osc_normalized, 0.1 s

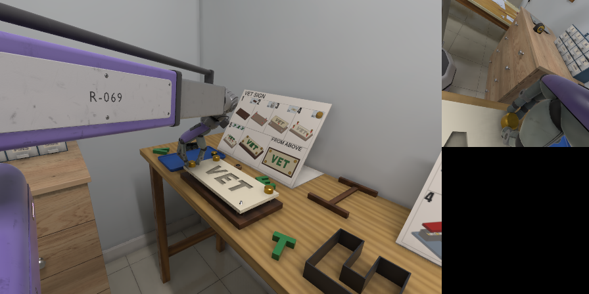R 550 373 69, 0 -1 -100, -87 49 0, 20, tips 15 30 121, 23 64 123, 6 64 122, -8 30 73, -17 31 65. Base. Camera 186 -230 391, 59 73 -36, 78 -62 2

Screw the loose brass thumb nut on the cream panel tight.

[0.000, 0.000, 0.000, -0.001, 0.000, -0.330, 0.92, 0.000, 0.008, -0.003, -0.002, -0.007, 0.000, 0.001, -0.006, -0.003, 0.001, -0.003, -0.011, -0.002, -0.004, -0.016, 0.000, 0.000, 0.000]
